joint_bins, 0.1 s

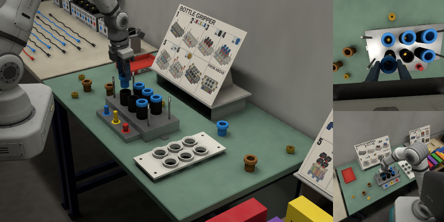R joints -43 31 118 -3 26 16, 417 326 991, 9 5 -99, 49 -87 0, 42. Torso joints 613. Base. Camera 452 -1243 1731, 7 86 -50, 100 -8 1

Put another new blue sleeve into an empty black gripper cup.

128 128 129 128 127 128 76 128 128 128 128
